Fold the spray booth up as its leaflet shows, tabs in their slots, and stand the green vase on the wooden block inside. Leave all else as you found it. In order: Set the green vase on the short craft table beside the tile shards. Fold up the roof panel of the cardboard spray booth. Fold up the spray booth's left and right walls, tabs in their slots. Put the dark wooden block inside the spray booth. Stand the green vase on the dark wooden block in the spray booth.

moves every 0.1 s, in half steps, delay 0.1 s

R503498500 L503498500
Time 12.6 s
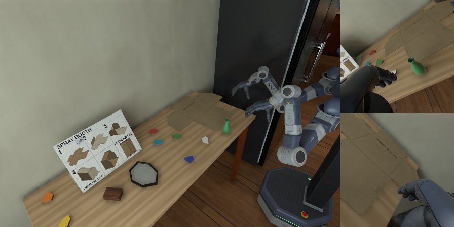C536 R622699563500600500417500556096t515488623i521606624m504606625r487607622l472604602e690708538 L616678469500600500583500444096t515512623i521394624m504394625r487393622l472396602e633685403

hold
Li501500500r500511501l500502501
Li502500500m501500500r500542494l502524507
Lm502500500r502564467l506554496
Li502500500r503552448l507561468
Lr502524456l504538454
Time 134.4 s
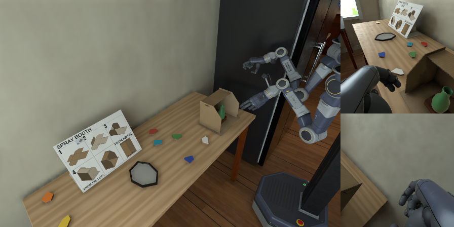C536 R633658580466593516416462539022t517521606i517572607m506544574r490540566l478539559e698674514 L611682507466581548582500558062t515492624i524415625m506415625r490459566l479461560e676683436

done
